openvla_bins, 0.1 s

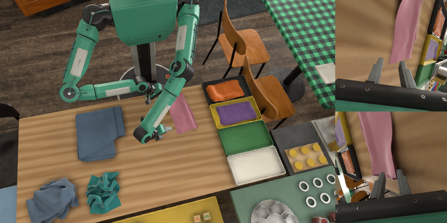R -9 -88 1420, 70 32 64, -71 44 55, 24. L -2 107 1305, 60 -5 80, 71 -43 -55, 34. Base. Camera 1293, 3 -41 -91

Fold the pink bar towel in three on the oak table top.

128 128 128 129 128 128 53 128 128 128 128 128 128 78 128 128 128
